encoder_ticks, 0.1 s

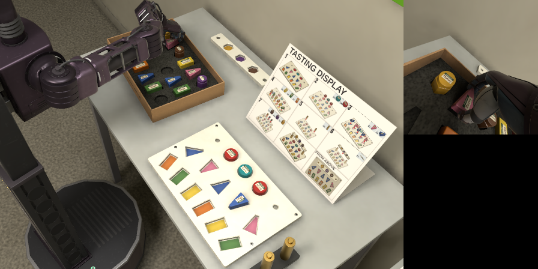R joints 83 -1 -104 58 52 -69 87, 625 62 51, 0 0 -100, 97 -26 0, 45, tips 13 11 104, 21 69 105, 4 68 105, -8 34 53, -17 33 48. Torso joints 699. Base. Camera -200 -978 1119, 43 45 -78, 73 -69 0
2989,2036,868,2708,2641,1268,3042,45,13,11,104,21,69,105,4,68,105,-8,34,53,-17,33,48,699,0,0,2048

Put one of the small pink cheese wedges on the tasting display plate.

3032,2095,889,2807,2656,1233,3035,26,14,27,102,20,58,104,5,58,103,-8,34,51,-17,33,46,699,0,0,2048
